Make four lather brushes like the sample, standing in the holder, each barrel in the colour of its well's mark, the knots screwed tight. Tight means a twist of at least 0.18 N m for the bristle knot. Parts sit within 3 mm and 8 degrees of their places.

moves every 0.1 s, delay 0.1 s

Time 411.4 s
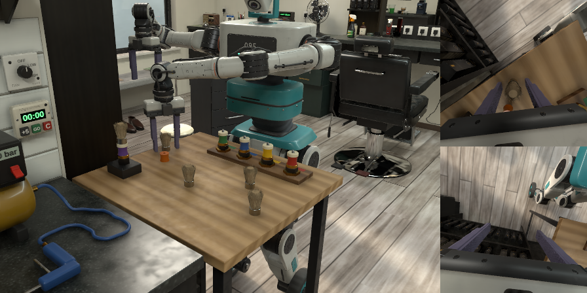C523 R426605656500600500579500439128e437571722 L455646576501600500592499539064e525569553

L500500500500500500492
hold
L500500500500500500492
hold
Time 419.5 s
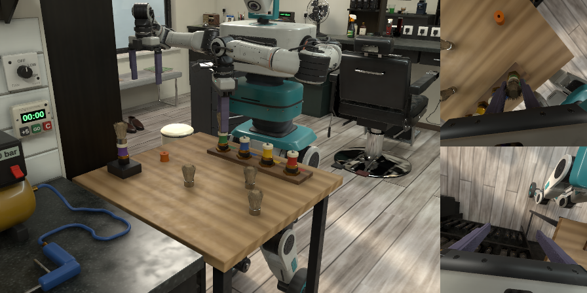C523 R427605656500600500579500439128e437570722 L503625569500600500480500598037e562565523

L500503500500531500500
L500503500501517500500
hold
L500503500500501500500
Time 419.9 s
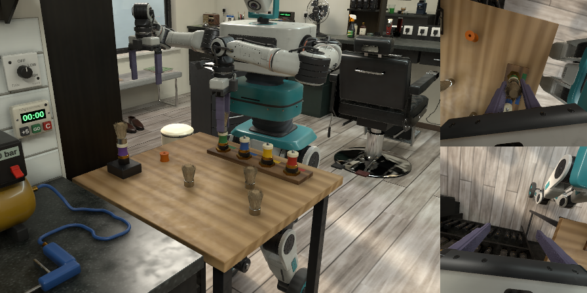C523 R427605656500600500579500439128e437571722 L503625569500600500535500594037e562565523

hold
L500503500500500499517
hold
hold
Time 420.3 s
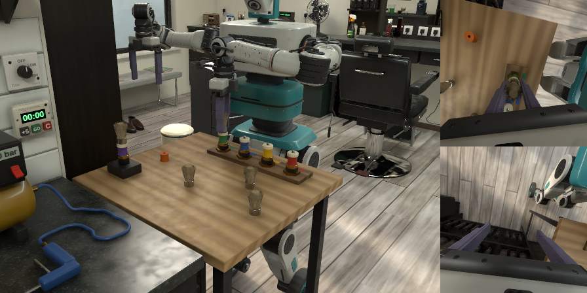C523 R427605656500600500579500439128e437571722 L503625569500600500536500593037e562566523

hold
hold
L500501501
L501500501500499500500
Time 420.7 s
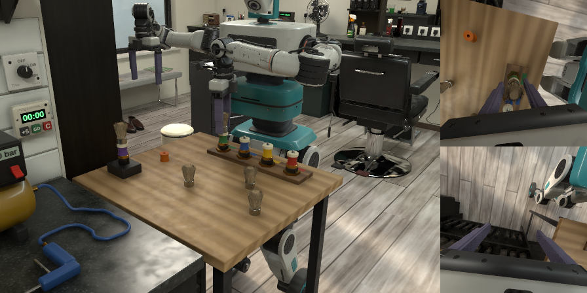C523 R426605656500600500579500439128e437571722 L503626569501600501536499593054e562566523

L501499500500493500500
L500499499500483500500
L500499499500467500500
L501499500500454500500
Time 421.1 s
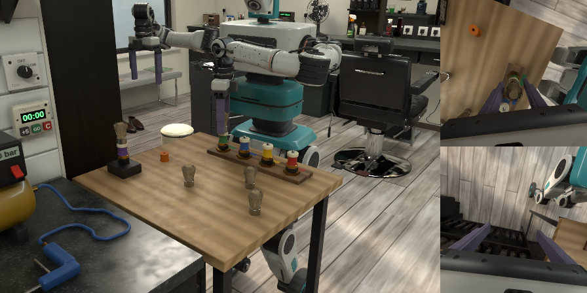C523 R426605656500600500579500439128e437571722 L503626569500600501517499598054e562566523

L500500500500449500500e501494500
L500500500500447500500e501494500
L500500500499447500500
L500500500499447500500
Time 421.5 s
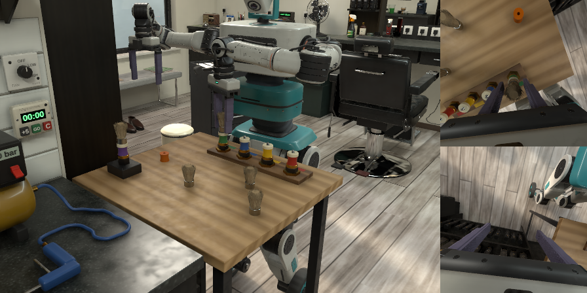C523 R427605656500600500579500439128e437571722 L503626569500600501451499587054e563564523

L500500500500447500500
L500500500500448500500
L500500500500448500500e501494500
L500500500500447500500
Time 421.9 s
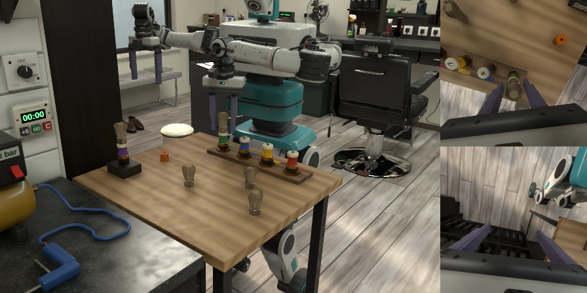C523 R426605656500600500579500439128e437571722 L503626569500600500403500526054e563564523

L501500500500447500500
L501500500500447500500
L500500500500447500500
L500500500500447500500
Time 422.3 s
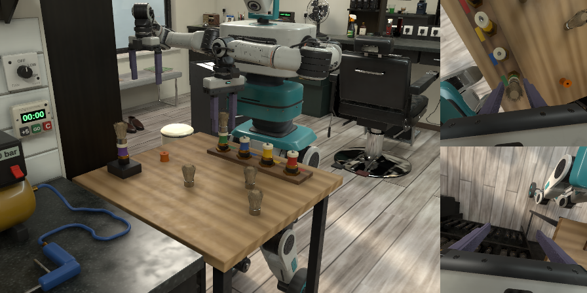C523 R427605656500600500579500439128e437571722 L503626569499600500421499439054e563562523

L500500500500447500500e501493500
L500500500500448500500
L500500500500448500500
L500500500500447500500
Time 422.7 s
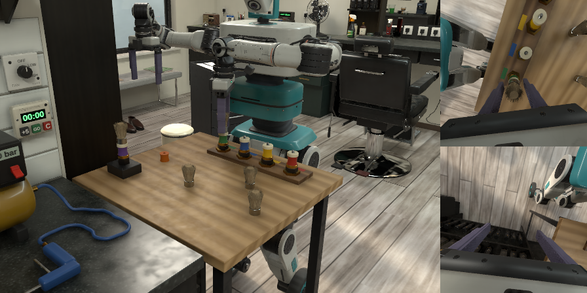C523 R427605656500600500579500439128e437571722 L503626568500600499488499401054e563560523

L500499500500447500500
L500500500501447500500e502493500
L499500500501447500500
L500500500500447500500
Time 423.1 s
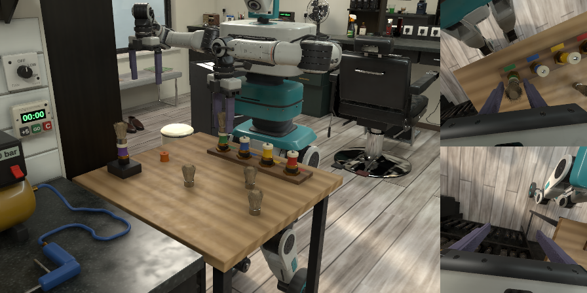C523 R426605656500600500579500439128e437571722 L504626568500600500564500423054e563558523

L500501501500448500500
L500501501500448500500
L500500500500447500500e500493501
L500500500500449500500e501492501
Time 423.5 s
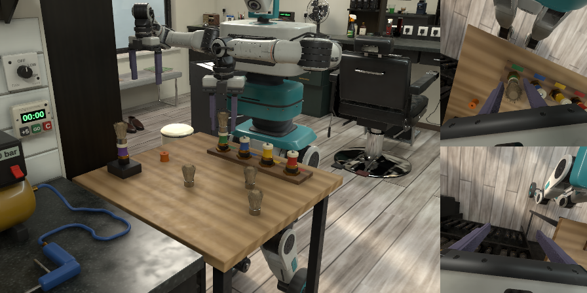C523 R427605656500600500579500439128e437571722 L504626569501600500600499493054e563556524

L500500500500459500500e501495501
L500500499500470500500e501497500
L500500499500484500500
hold
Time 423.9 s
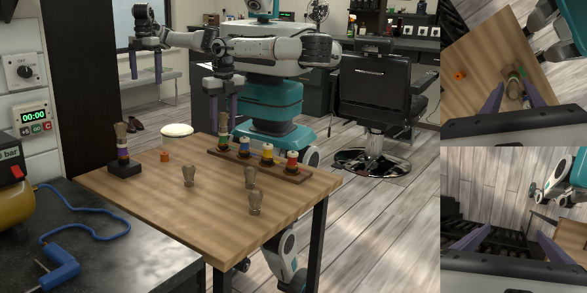C523 R426605656500600500579500439128e437571722 L504626569501600500588499547054e563553524

hold
L500500500500500500496
hold
hold
hold
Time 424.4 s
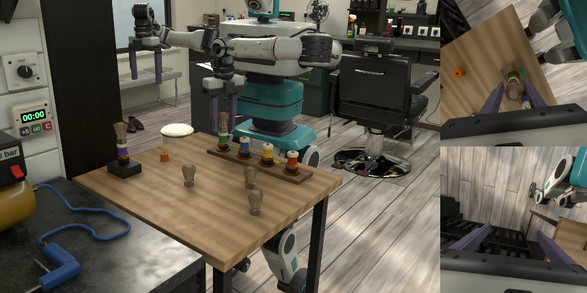C523 R427605656500600500579500439128e437570722 L504626569501600500587499549054e563553524

L500500500500500500506
L500500500500500500506
L500500500500500500506
L500500500500500500506
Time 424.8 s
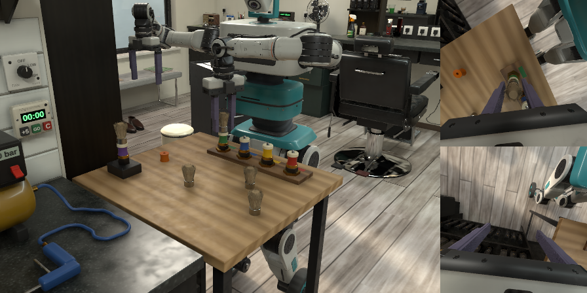C523 R426605656500600500579500439128e437570722 L504626569501600500587499549046e563553524

L500500500500500500506
L500500500500500500506
L500500500500500500506
L500500500500500500506
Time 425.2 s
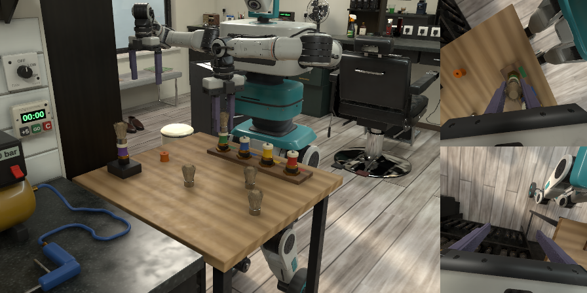C523 R426605656500600500579500439128e437570722 L504626569501600500587499549038e563553524

hold
L500500500500500500506
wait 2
L501500501500513500500
L501501501500526500500
L501501501500538500500
L500501501500547500500
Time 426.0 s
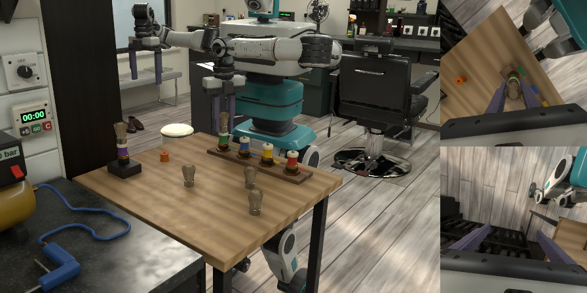C523 R426605656500600500579500439128e437570722 L504626569501600500593500536037e563554524

L500501500500551500500
L500501500500552500500e500503500
L499501500500552500500e500502500
L499501500500552500500e499504500
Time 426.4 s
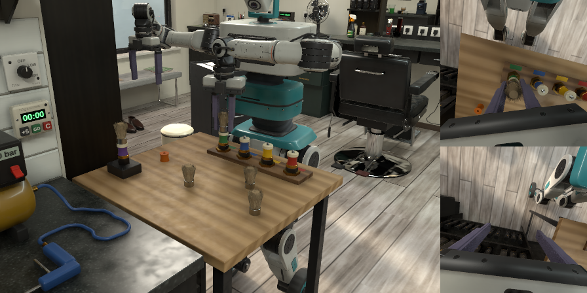C523 R427605656500600500579500439128e437571722 L504626569500600500591500458037e563557524

L499501500500552500500e499506499
L499501500501552500500e500506499
L499501500501552500500e501505499
L500501500500552500500e500505500
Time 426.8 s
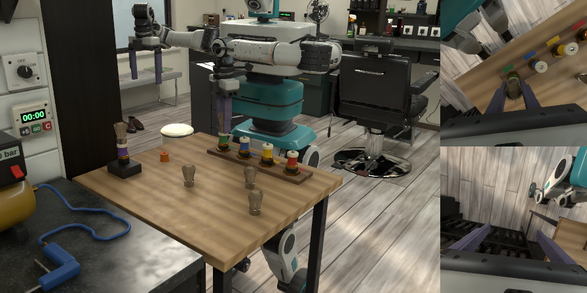C523 R427605656500600500579500439128e437570722 L503626568500600499533499406037e563558523

L500500500500552500500e499504500
L500500500500552500500e500504499
L500500500500552500500e500505499
L500501500500552500500e500504500
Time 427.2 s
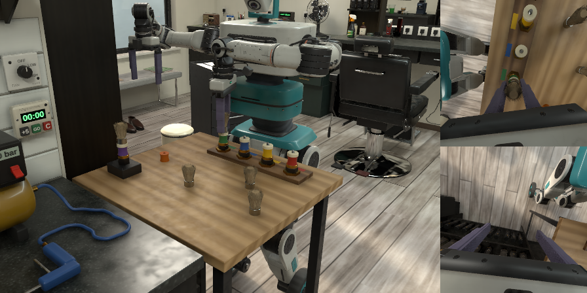C523 R426605656500600500579500439128e437570722 L503626568500600500465500406037e563560523

L500501500500552500500e500503500
L500501500500552500500e500503500
L500501500500552500500
L500501500500551500500
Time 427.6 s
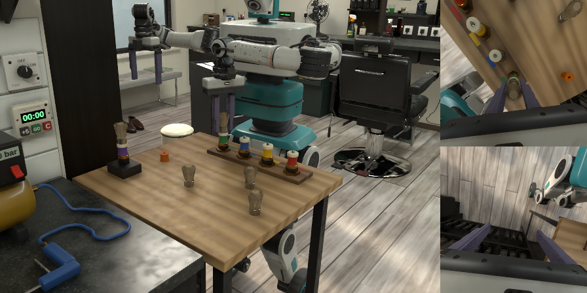C523 R426605656500600500579500439128e437571722 L503626569500600500409500459037e563562523

L501501500500551500500
L501501500500552500500
L500501500500552500500e500501500
L499501500500552500500e499501500
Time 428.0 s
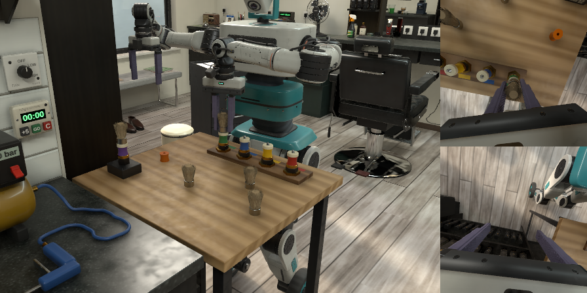C523 R426605656500600500579500439128e437571722 L503626569499600500411499545037e563564523

Re500499500 L499501500500552500500e499502500
L500501500500552500500e500502500
L501501500500552500500e500504500
L501501500500550500500e500504500
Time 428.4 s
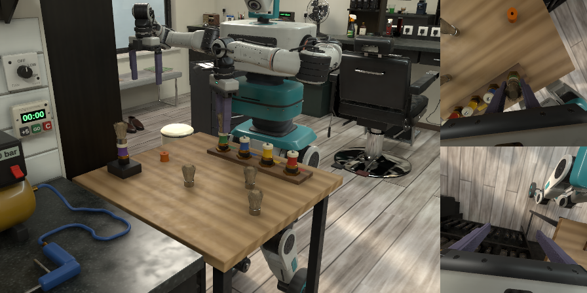C523 R427605656500600500579500439128e437571722 L503626569500600500469500595037e563565523

L501501500500542500500e500503500
L500501500500531499500e500501500
L500501500500517499500
hold
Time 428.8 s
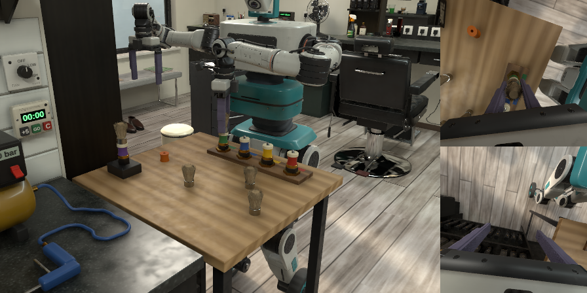C523 R427605656500600500579500439128e437571722 L504626569500600500531500595037e563566523

hold
hold
L500501501500500500517
hold
hold
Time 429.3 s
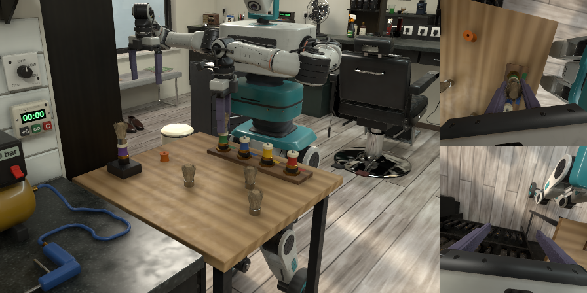C523 R426605656500600500579500439128e437571722 L504626569500600500536500593037e562566523

hold
L500500500501499500500
L500500499501492500500
L500500499500483500500
